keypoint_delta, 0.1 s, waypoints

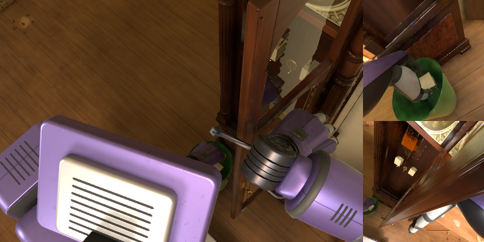R 183 1049 375, 0 100 0, 70 0 71, 168, tips 26 -18 216, 37 182 218, 7 183 219, -22 184 213, -49 181 180. L -21 2043 659, 6 100 5, -74 8 -66, 44, tips 27 -33 218, 27 -128 219, 11 -79 110, -18 -75 98, -39 -74 89. Camera 2264, -9 91 41, 100 10 0

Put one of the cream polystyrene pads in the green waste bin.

R500500499500499500500500501 L499513499513500513489501492t501491499i501509499m500501501r500500500l501501500
